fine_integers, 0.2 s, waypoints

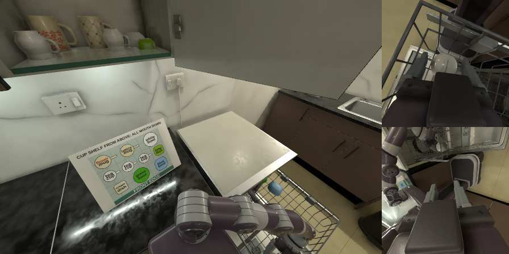R 290 -404 914, 1 70 -71, -1 -71 -70, 42. L 360 -91 618, -66 -13 -74, -19 98 1, 84. Base. Head 60 40. Camera -15 71 1523, 38 66 -64, 87 -50 0
28951,-40443,91379,-23631,152,-122,4188,36023,-9088,61809,2349,-23913,833,8385,0,0,0,10475,6985

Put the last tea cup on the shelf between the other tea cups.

28949,-40457,91372,-23640,147,-132,4188,36116,-9152,61709,2351,-23914,833,4983,12,0,-1,10459,6983
